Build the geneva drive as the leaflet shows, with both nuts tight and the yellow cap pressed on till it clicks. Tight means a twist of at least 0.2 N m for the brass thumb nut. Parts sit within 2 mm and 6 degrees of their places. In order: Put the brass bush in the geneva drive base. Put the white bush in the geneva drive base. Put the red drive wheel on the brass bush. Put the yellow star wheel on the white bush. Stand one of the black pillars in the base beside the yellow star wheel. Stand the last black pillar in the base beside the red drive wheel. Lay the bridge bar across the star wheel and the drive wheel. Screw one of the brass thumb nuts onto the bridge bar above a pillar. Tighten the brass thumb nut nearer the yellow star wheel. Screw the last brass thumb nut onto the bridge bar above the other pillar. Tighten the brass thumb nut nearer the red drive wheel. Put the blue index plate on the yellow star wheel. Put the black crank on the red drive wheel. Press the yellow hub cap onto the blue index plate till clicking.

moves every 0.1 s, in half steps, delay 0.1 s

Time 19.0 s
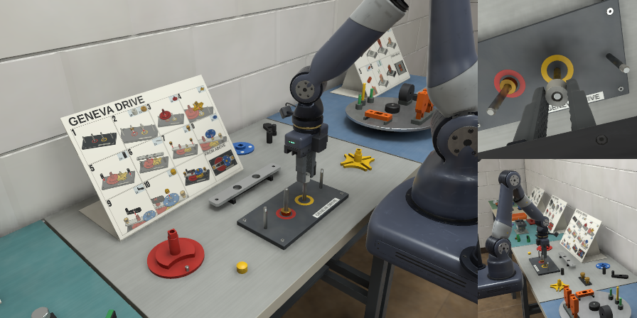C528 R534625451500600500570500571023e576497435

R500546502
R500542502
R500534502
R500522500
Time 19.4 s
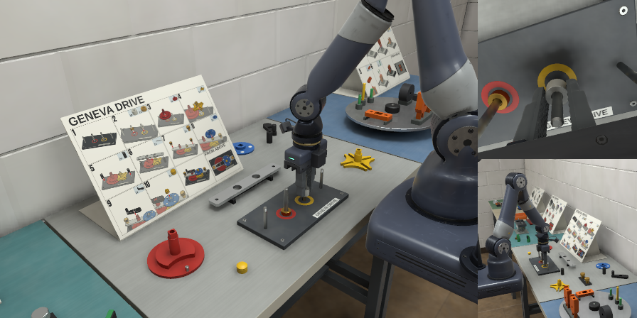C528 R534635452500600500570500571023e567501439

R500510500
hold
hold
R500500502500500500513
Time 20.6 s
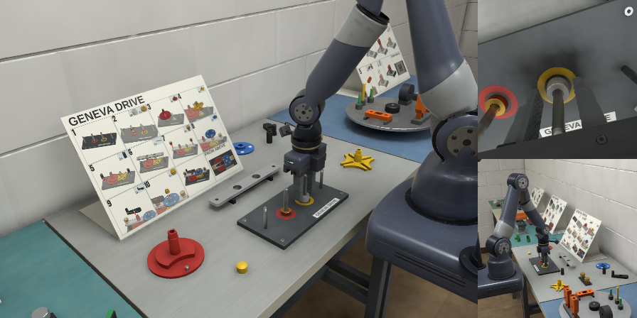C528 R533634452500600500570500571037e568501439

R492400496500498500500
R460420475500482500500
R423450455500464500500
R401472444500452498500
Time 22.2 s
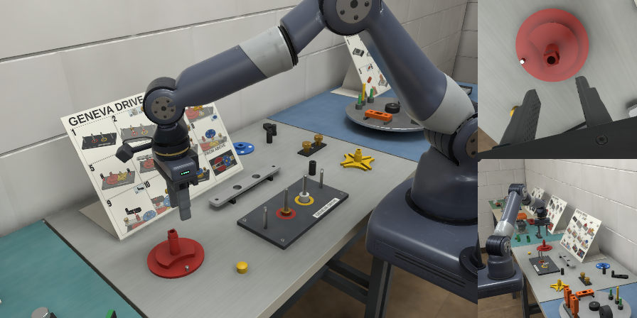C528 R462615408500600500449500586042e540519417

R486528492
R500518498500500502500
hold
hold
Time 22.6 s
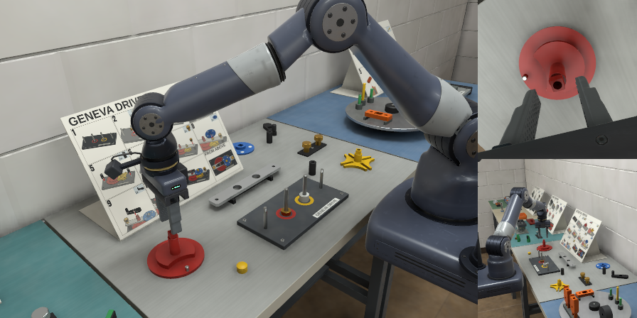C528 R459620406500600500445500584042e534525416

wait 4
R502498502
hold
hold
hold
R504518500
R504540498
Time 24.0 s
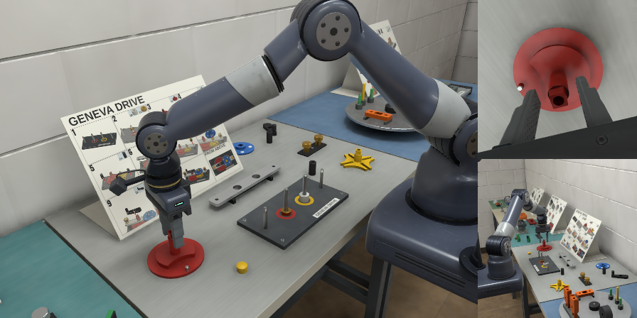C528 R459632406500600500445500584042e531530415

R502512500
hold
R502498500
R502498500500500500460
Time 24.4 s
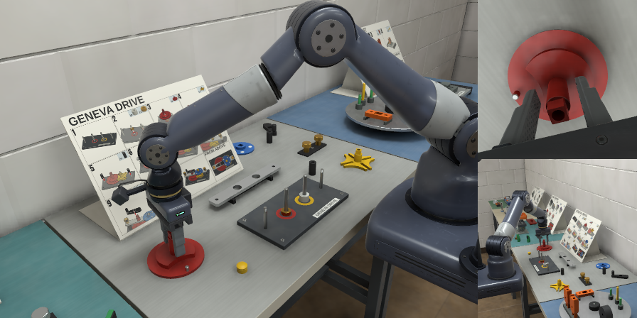C528 R459634406500600500445500584042e530531415

R502498500500500500460
R502498500500500500460
hold
hold
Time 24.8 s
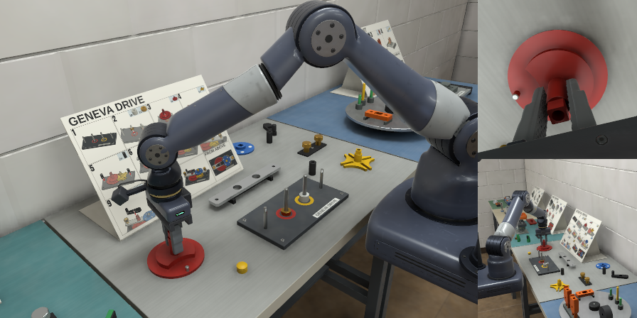C528 R459634406500600500445500584022e530531415

hold
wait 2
R506474502500502500500
R516446506500510500500
R540428521500530502500
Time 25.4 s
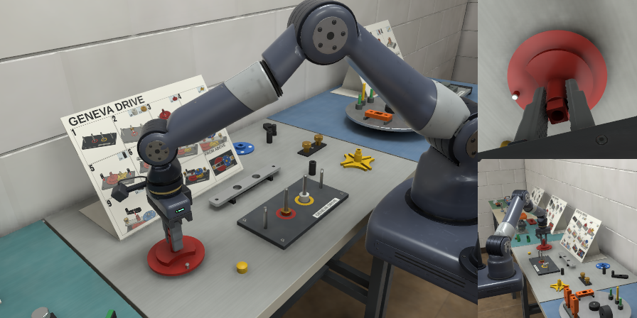C528 R459631407500600500447500585022e531530415

R565426533500548502500
R585436542500558500500
R593450546500562498500
R597460548500562498500
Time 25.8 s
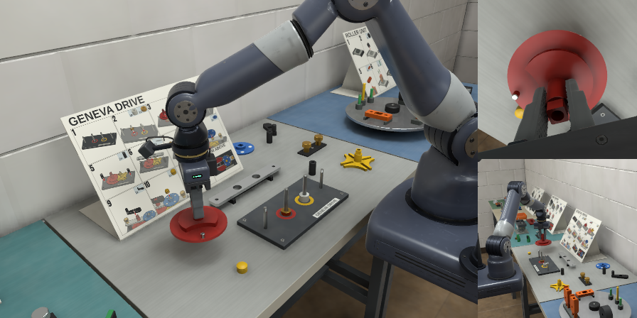C528 R477616416500600500487500599022e548511420

R603466550500564500500
R603470550500564500500
R601472550500562498500
R601474550500562498500
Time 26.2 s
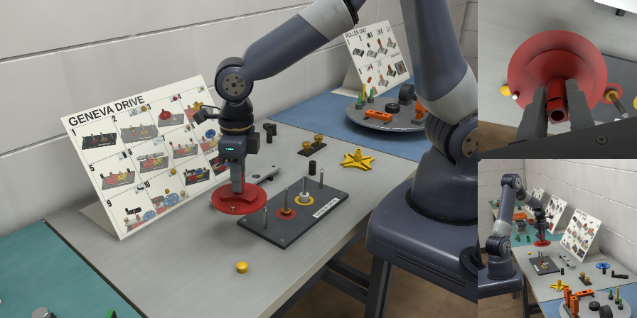C528 R496610426499600500530500595022e562502424

R599480548500560500500
R589490544500550500500
R573502537500536498500
R548514525500522498500
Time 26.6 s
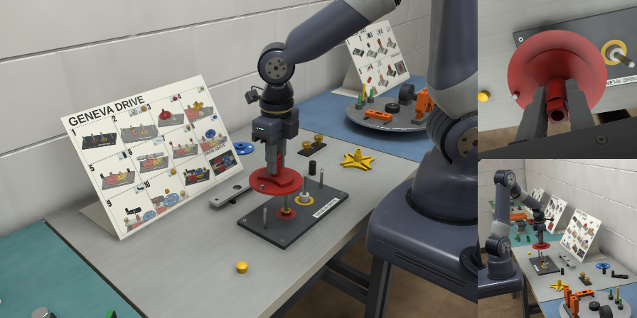C528 R516607436499600500565501576022e580495427

R524522512
R508516504
hold
hold
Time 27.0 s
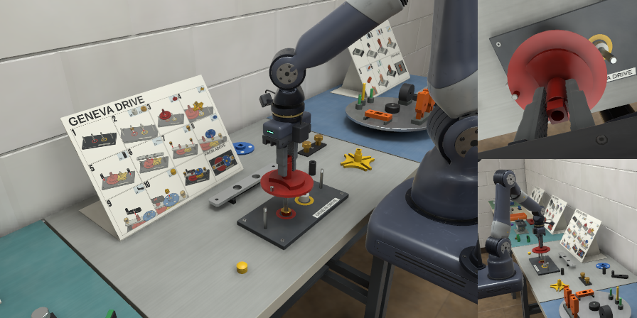C528 R521610438500600500570500571022e582494428

hold
hold
hold
R500500500
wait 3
R502500502
R502506502
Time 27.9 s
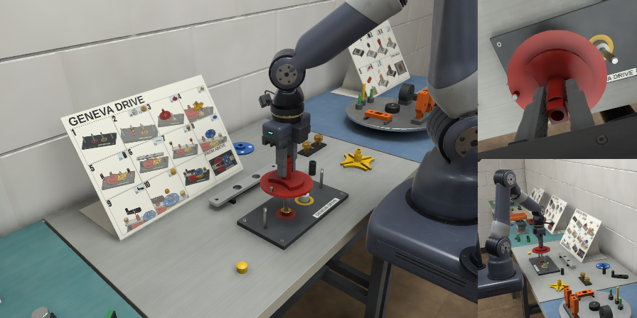C528 R520611438500600500570500571022e581494428

R502510502
R502510500
R502508500
R502508500
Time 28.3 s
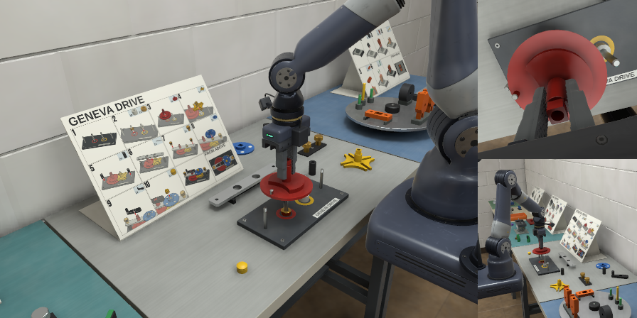C528 R520613438500600500570500571022e579495428

R504506502
hold
R502498500
hold
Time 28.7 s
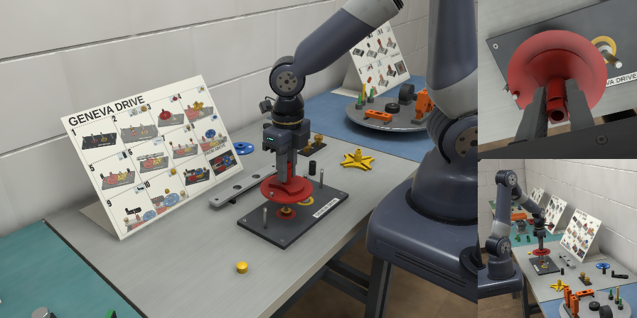C528 R521614438500600500570500571022e579495428

R502500500
R502516502
R502534502
R502546500
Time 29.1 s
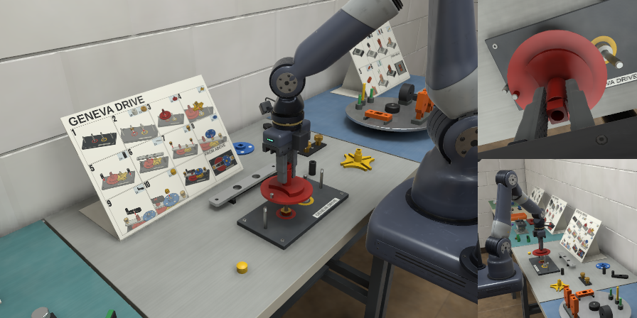C528 R521616438500600500570500571022e577496428

R502550500
R502544500
R502530502
R502516502
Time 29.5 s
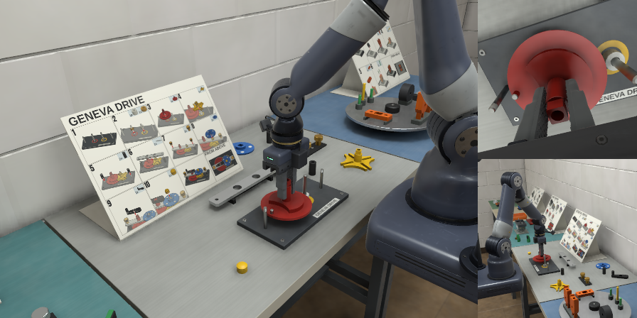C528 R521627438500600500570500571022e567500430

hold
hold
R502500500500500500512
hold
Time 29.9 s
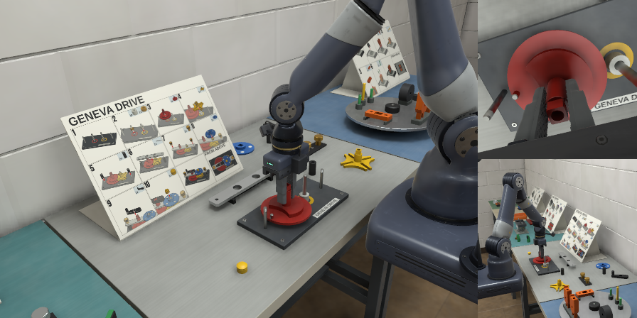C528 R520629438500600500570500571022e567500430

hold
hold
hold
hold
R502470502
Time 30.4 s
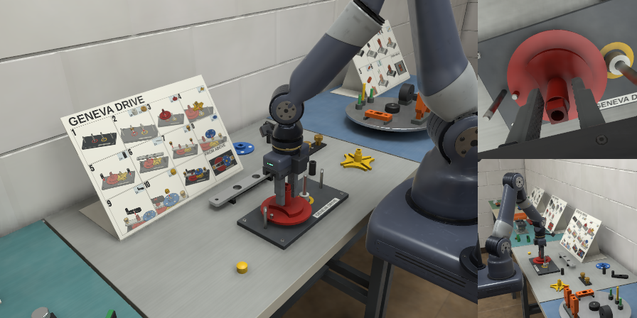C528 R521629438500600500570500571034e567500430

R506442504500500500508
R526430522500498502500
R547432547500496500500
R571458571500492500500
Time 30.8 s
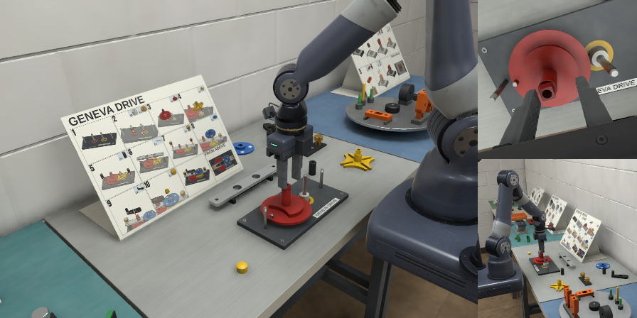C528 R524617442500600500569500572042e577496429

R584488586500488500500
R590502592502486498500
R592508594502486498500
R592510594500486498500
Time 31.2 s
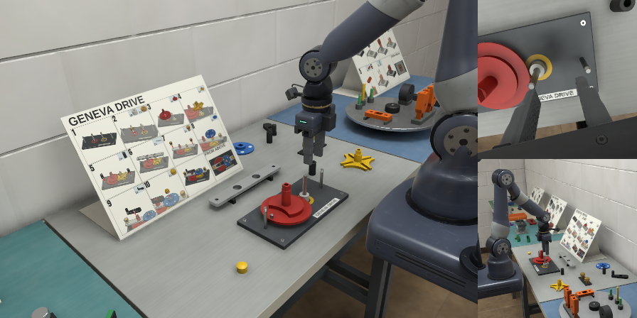C528 R544614463499600500562501579042e592492432

R592510592500486498500
R592512592502486498500
R592512592502486498500
R592516594502486498500
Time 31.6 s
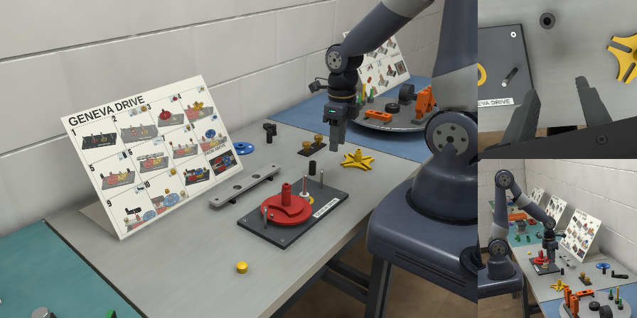C528 R561616481499600499554501584042e594493437

R586520588502486498500
R577526576502488498500
R563532563502492498500
R539536541
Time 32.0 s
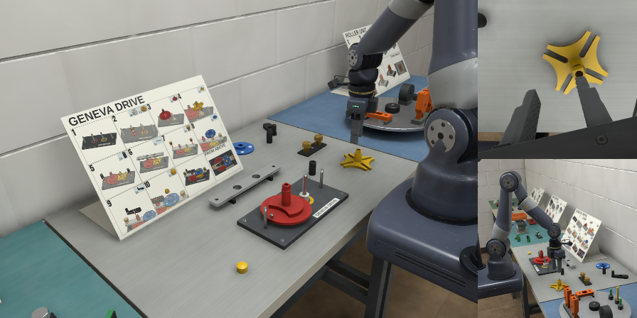C528 R578621498499600499546501589042e596495448

R518536516
R504522504
R502508502
hold
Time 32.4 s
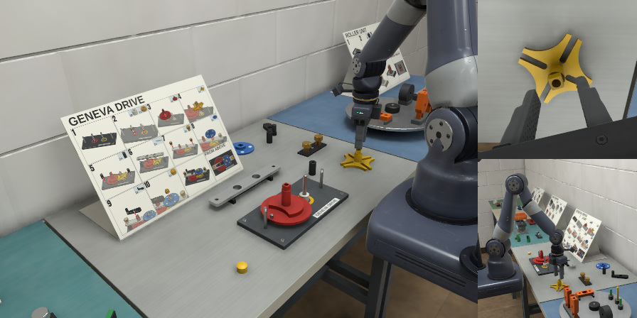C528 R582626502500600500545500589042e596498457

R500500500
hold
hold
R498518498
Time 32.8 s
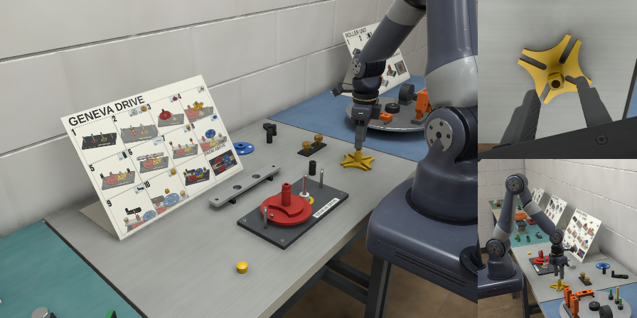C528 R582626502500600500545500589042e596498457

R496536498
R498544500
R500542500
R500534500
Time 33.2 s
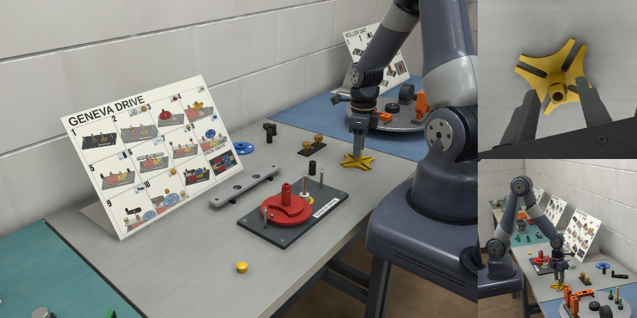C528 R581635502500600500545500589042e593502465

R500524500
R502512498
hold
hold
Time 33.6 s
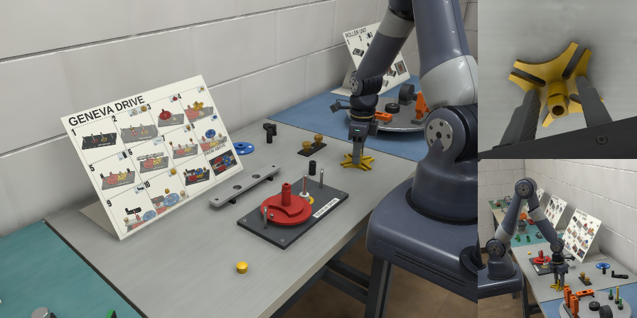C528 R581639502500600500545500589042e592504468

R500500500500500500460
R500500500500500500460
R500500500500498500460
hold
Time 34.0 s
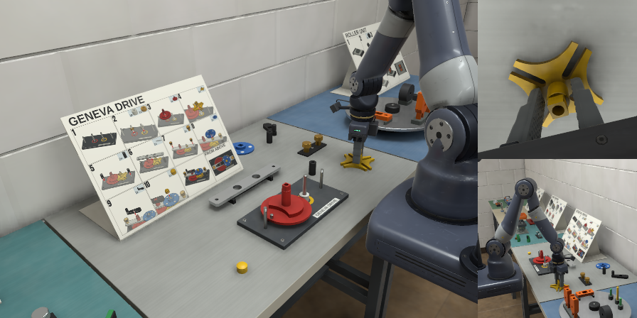C528 R581639502500600500545500589028e592504468

hold
hold
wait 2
R498474498500502500500
R492448490
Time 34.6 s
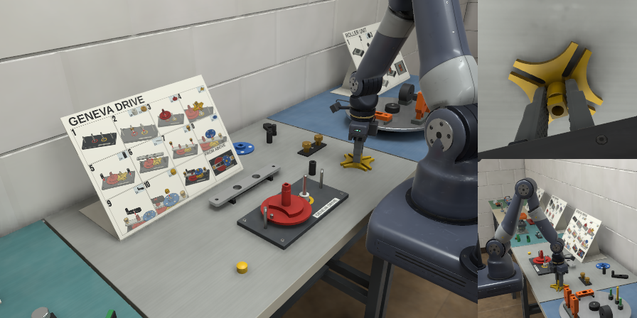C528 R581639502500600500545500589021e592504468

R473432469500508500500
R453430449500512500500
R437438435500514502500
R425450423500516502500
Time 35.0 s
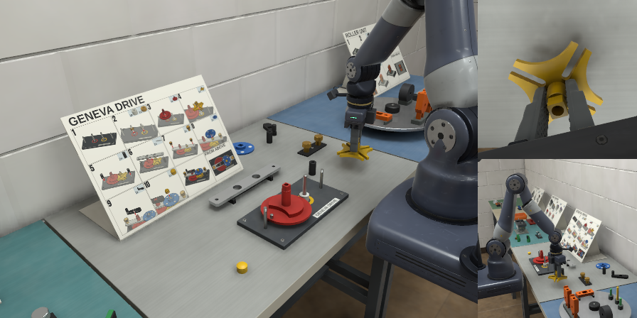C528 R575626496501600501550499587021e593497453

R422462418498516500500
R420468414498516500500
R420470416498516502500
R420472414498516502500
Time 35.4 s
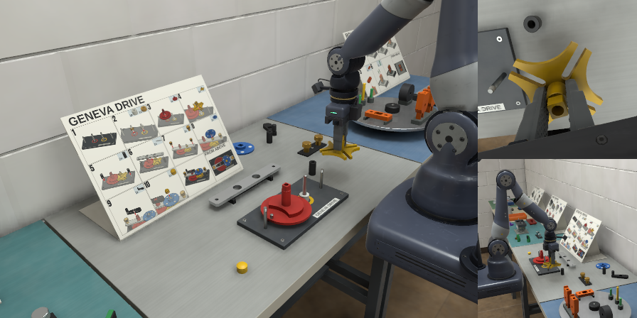C528 R559616478501600501560499580021e594493437

R420476416498516502500
R423482423498514502500
R433494431498512502500
R445504443500510502500
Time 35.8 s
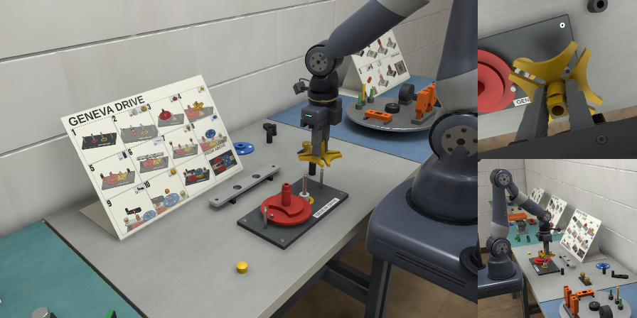C528 R540611458501600501569499572021e591492430

R465518465
R484526484
R494518496
hold
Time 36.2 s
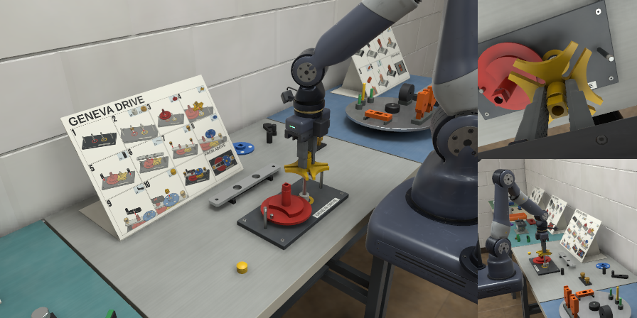C528 R534614451500600501572499570021e587493431

hold
R502500500
R500504500
R500508502
R500510502
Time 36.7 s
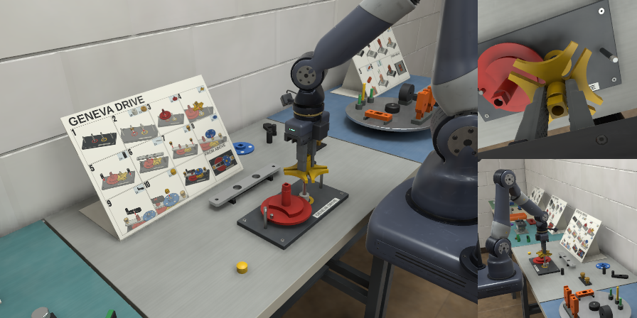C528 R533616451500600501572500570021e585494431

R502512500
R502512500
R502508500
R502504500
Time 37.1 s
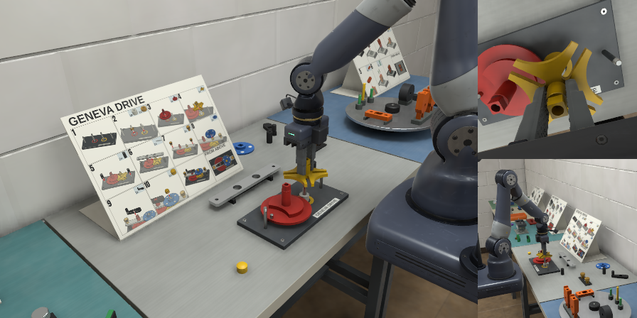C528 R533618451500600501572499570021e583494432

hold
R502500500498500500500
hold
hold
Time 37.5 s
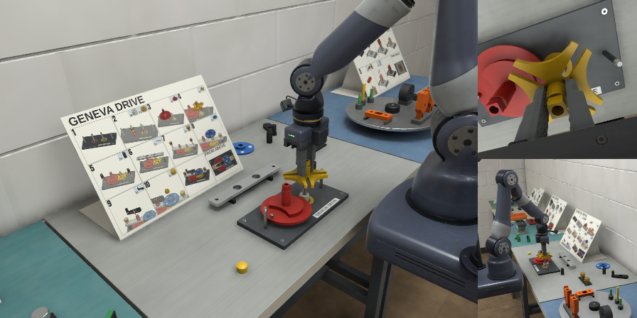C528 R533619451500600500572500570021e583494432

R502516500
R502536500
R500544500
R500544500
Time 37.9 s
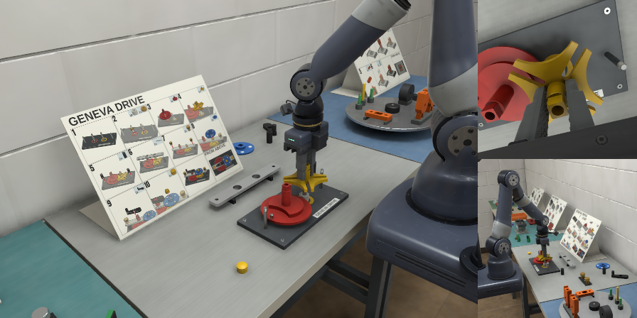C528 R534623452500600500572500570021e579495434

R502536500
R502526500
R502512500
hold
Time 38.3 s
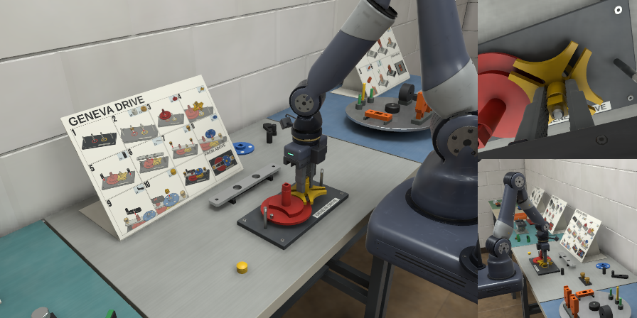C528 R533631452500600500572500570021e571499437

hold
R502500500500500500513
hold
hold
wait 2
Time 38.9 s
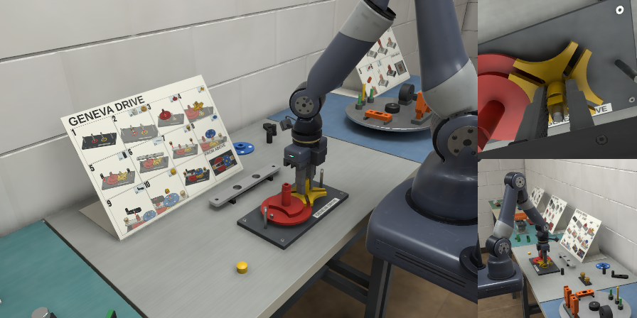C528 R533631452500600500572500570024e571499437

hold
hold
hold
R500472500
R502446504500498500506
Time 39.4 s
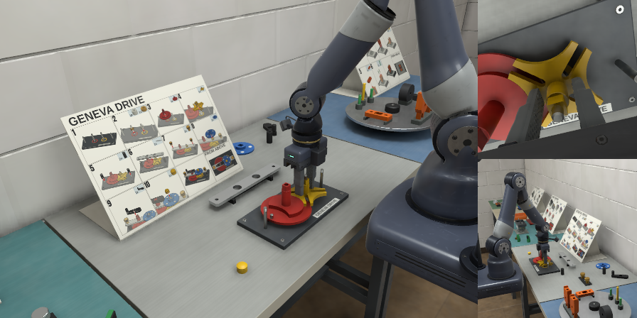C528 R534632451500600500572500570034e571499437

R510428520500492502500
R515426544500482500500
R527454577500464500500
R536490603500448500500
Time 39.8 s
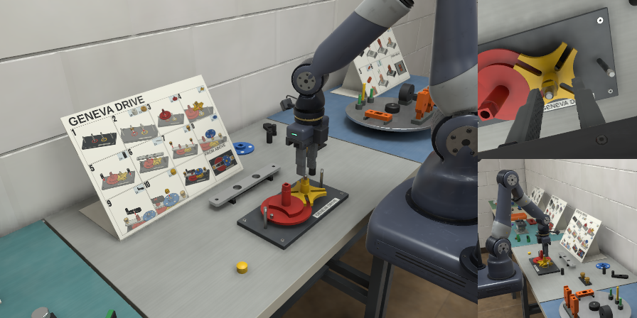C528 R535618456500600500567500574034e584494433

R538516611500444498500
R536526605502446498500
R532534591502454500500
R525540568502464500500
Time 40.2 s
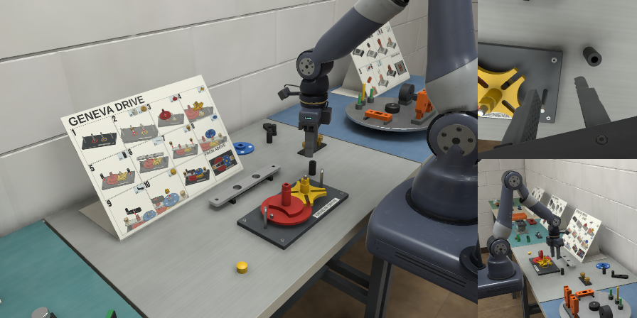C528 R543619481500600500528501596040e583497446

R513540538502478498500
R506538516
R502522504
hold
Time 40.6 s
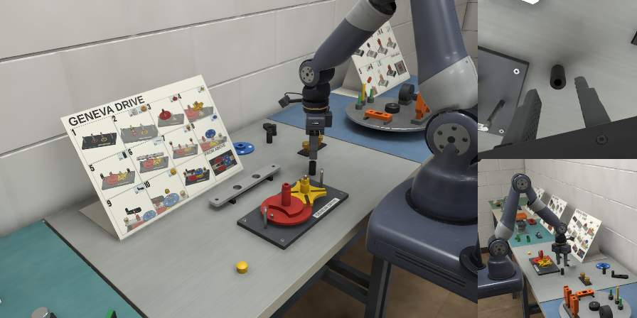C528 R545628489500600500515500599040e578500453

hold
hold
R502516498
R502532498
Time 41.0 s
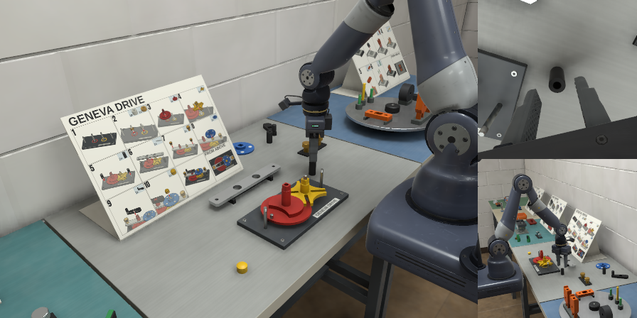C528 R545629489500600500515500599040e578501454

R502534500
R500524500
R502514500
R502504500
